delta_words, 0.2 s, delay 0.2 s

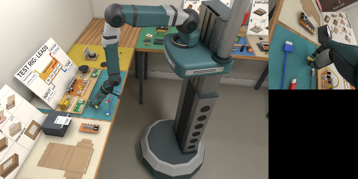R -256 887 787, -27 91 32, -76 0 -65, 2, tips 15 33 124, 16 57 125, 7 44 72. Base. Camera 1711, -1 69 72, 100 2 0

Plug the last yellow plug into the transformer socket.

R left 1 down 4 away 5 tipnear 5 cw 7 tipright 4 close 2t500502499i501498499m500500500 B500500500
